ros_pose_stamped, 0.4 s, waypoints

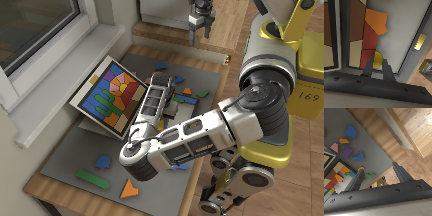R 300 -329 201, 0 0 -100, -50 -87 0, 81. L 334 68 67, 0 0 -100, -100 1 0, 25. Base. Camera 132 637 839, 22 -63 -75, -94 -33 0
right_pose: {position: {x: 0.2998, y: -0.3292, z: 0.2012}, orientation: {x: -0.966, y: 0.260, z: 0.002, w: 0.001}}
right_gripper: {position: 0.0810}
left_pose: {position: {x: 0.3338, y: 0.0681, z: 0.0665}, orientation: {x: -0.705, y: 0.709, z: 0.002, w: 0.001}}
left_gripper: {position: 0.0246}
base: {forward: 0.0000, left: 0.0000, turn_left: 0.000}

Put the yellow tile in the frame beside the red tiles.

right_pose: {position: {x: 0.2999, y: -0.3291, z: 0.2012}, orientation: {x: -0.966, y: 0.260, z: 0.002, w: 0.001}}
left_pose: {position: {x: 0.3266, y: 0.0521, z: 0.0547}, orientation: {x: -0.703, y: 0.711, z: 0.003, w: 0.000}}
left_gripper: {position: 0.0220}
base: {forward: -0.0002, left: 0.0000, turn_left: 0.000}
